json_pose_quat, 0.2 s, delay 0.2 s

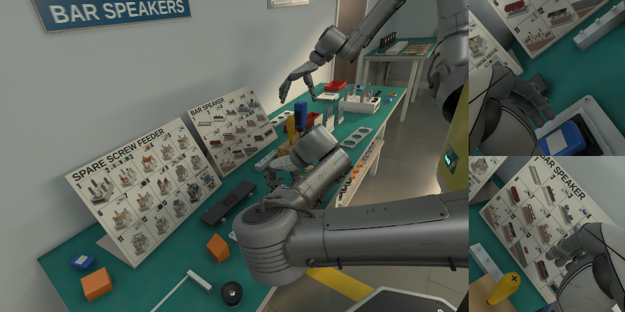R 481 -473 254, 0 0 -100, 100 0 0, 104, tips 9 -10 133, 25 112 135, 7 113 135, -11 113 131. L 498 -149 58, 2 -1 -100, -93 37 -2, 45, tips 14 -20 134, 26 -82 135, 7 -82 135, -11 -43 71. Base. Camera 400 510 565, 32 -81 -49, -95 -30 -11
{"right": {"position": [0.481, -0.473, 0.254], "rotation": [0.002, -0.707, -0.707, 0.000], "gripper": 0.104, "thumb": [0.009, -0.010, 0.133], "index": [0.025, 0.112, 0.135], "middle": [0.007, 0.113, 0.135], "ring": [-0.011, 0.113, 0.131]}, "left": {"position": [0.498, -0.149, 0.058], "rotation": [0.005, -0.563, 0.826, -0.008], "gripper": 0.045, "thumb": [0.014, -0.020, 0.134], "index": [0.026, -0.082, 0.135], "middle": [0.007, -0.082, 0.135], "ring": [-0.011, -0.043, 0.071]}, "base": [0.000, 0.000, 0.000]}

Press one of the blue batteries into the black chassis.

{"left": {"position": [0.499, -0.149, 0.045], "thumb": [0.013, -0.020, 0.134], "index": [0.025, -0.082, 0.135], "middle": [0.007, -0.081, 0.135]}}
